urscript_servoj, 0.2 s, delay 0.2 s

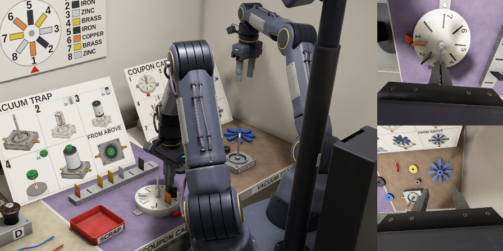R joints 12 38 -17 46 -8 89 -26, 546 -471 241, 0 0 -100, 0 -100 0, 50. L joints -45 47 -20 102 -4 43 122, 416 -1 63, 0 0 -100, 100 -1 0, 2. Torso joints 504. Base. Camera -566 938 930, 62 -64 -45, -70 -71 5
servoj([0.2176, 0.6554, -0.2932, 0.8027, -0.1354, 1.5496, -0.4477]) # right
rq_move(140) # right
servoj([-0.7810, 0.8131, -0.3467, 1.7767, -0.0721, 0.7591, 2.1373]) # left
rq_move(251) # left
set_torso([0.504])
set_base([0.000, 0.000, 0.0000])

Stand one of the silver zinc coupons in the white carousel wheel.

servoj([-0.7746, 0.8299, -0.3452, 1.7811, -0.0697, 0.7366, 2.1349]) # left
rq_move(255) # left
set_base([0.000, 0.000, -0.0001])
